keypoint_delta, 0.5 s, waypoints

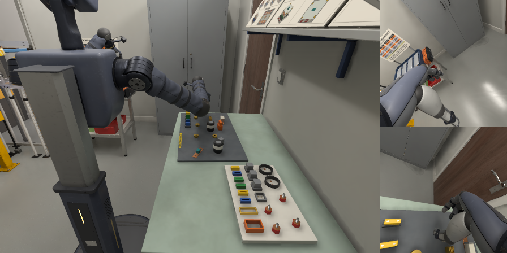R 85 493 1293, 0 100 1, 49 0 87, 26, tips 15 18 125, 15 75 126, 6 43 74, -10 40 66, -22 40 59. L -464 233 1319, 0 100 0, -4 0 -100, 96, tips 15 12 123, 21 -106 124, 4 -106 125, -13 -107 122, -28 -104 102. Base. Camera 572, 0 45 89, 100 0 0

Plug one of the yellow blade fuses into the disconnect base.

R445498502480501517524500485t500500500i500500500m500500500r500500500l500500500 L500500500 B500500500
